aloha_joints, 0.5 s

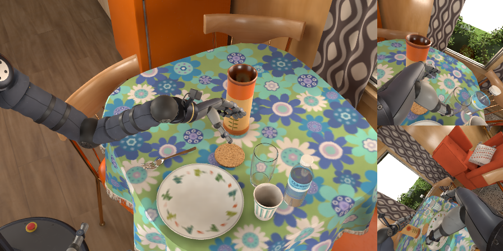R joints 20 34 -24 127 -141 41 -83, 523 -56 264, 22 97 -11, 97 -23 -7, 96, tips 15 -12 123, 21 106 124, 4 106 125, -13 107 122, -28 104 102. L joints 35 14 1 94 -19 -75 96, 699 398 206, 81 -8 -58, -10 -99 -1, 92, tips 15 7 124, 21 -100 125, 4 -100 125, -12 -101 122, -28 -101 104. Torso joints 625. Camera 809 -353 1045, -21 63 -75, 95 31 -1
[0.611, 0.249, 0.015, 1.643, -0.340, -1.311, 1.667, 0.96, 0.015, 0.007, 0.124, 0.021, -0.100, 0.125, 0.004, -0.100, 0.125, -0.012, -0.101, 0.122, -0.028, -0.101, 0.104, 0.344, 0.601, -0.415, 2.212, -2.464, 0.707, -1.448, 1.00, 0.015, -0.012, 0.123, 0.021, 0.106, 0.124, 0.004, 0.106, 0.125, -0.013, 0.107, 0.122, -0.028, 0.104, 0.102, 0.625]

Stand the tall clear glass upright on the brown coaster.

[0.701, 0.222, -0.021, 1.335, -0.331, -1.121, 1.674, 0.96, 0.015, 0.007, 0.124, 0.021, -0.099, 0.126, 0.004, -0.100, 0.125, -0.013, -0.101, 0.122, -0.028, -0.101, 0.104, 0.344, 0.601, -0.415, 2.213, -2.464, 0.707, -1.448, 1.00, 0.015, -0.012, 0.123, 0.021, 0.106, 0.124, 0.004, 0.106, 0.125, -0.013, 0.107, 0.122, -0.028, 0.104, 0.102, 0.625]
